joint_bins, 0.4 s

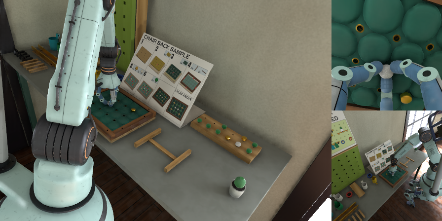R joints -29 17 117 -9 37 -26, 353 204 51, 0 0 -100, 47 89 0, 14, tips 0 -15 146, 13 7 146, -14 8 146. Torso joints 155. Base. Camera -320 -393 678, 73 35 -59, 50 -86 12

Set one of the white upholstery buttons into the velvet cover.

128 128 128 128 128 128 42 128 117 131 142 135 134 115 136 134 128 128 128 128
